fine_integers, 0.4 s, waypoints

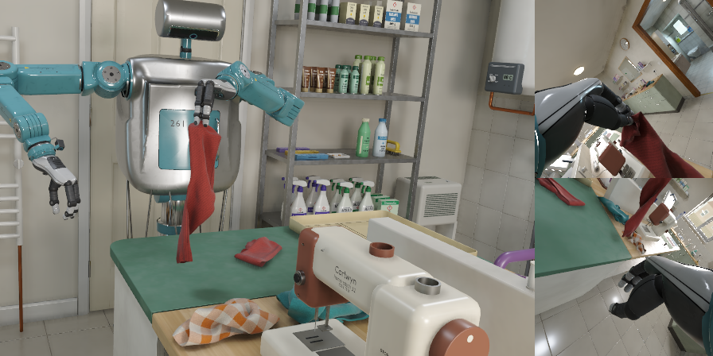R 409 -412 1001, 0 0 -100, 86 51 0, 35, tips 15 22 124, 21 72 126, 4 72 126. L 637 -145 1261, 48 -38 -79, -62 49 -61, 0, tips 14 -41 125, 22 -49 125, 2 -48 124. Base. Camera 1829 -558 1417, -88 43 -21, 43 90 7
40909,-41163,100117,15550,27252,-3,3550,1495,2151,12436,2137,7167,12552,389,7233,12553,63700,-14510,126124,-11995,24539,-8381,0,1351,-4093,12484,2196,-4865,12516,219,-4761,12445,0,0,0

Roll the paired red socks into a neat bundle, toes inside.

40648,-41335,100191,15300,27461,-51,3537,1493,2114,12456,2125,7230,12553,380,7220,12505,68027,-15465,124806,-13816,23069,-7976,0,1900,-7506,10782,1768,-2593,11320,474,-3911,11953,-1,21,0
